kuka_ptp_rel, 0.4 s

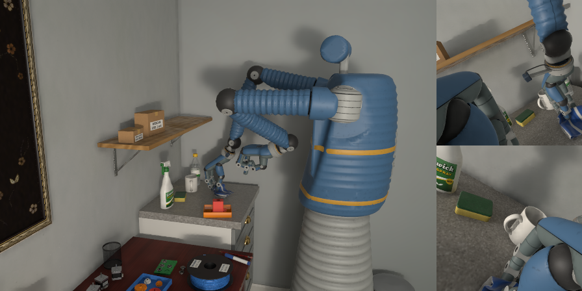R joints 108 2 -1 95 12 18 -5, 705 -306 917, -11 2 -99, 98 -16 -12, 0, tips 27 66 195, 37 91 199, 7 90 198, -22 91 194. L joints 94 3 52 134 15 100 -41, 472 -77 1102, 37 -19 -91, -91 12 -40, 0, tips 36 -69 129, 32 -76 198, 11 -70 120, -18 -65 107. Torso joints 510. Camera 128 1709 1637, 26 -94 -21, -96 -27 0

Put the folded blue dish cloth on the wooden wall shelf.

R: GRIP(53.3)
R: SET_thumb({thumb_x -1.2, thumb_y -23.2, thumb_z 2.7})
R: SET_index({index_x -0.1, index_y 17.7, index_z 1.0})
R: SET_middle({middle_x -0.1, middle_y 18.1, middle_z 1.2})
R: SET_ring({ring_x 0.4, ring_y 16.5, ring_z -0.9})
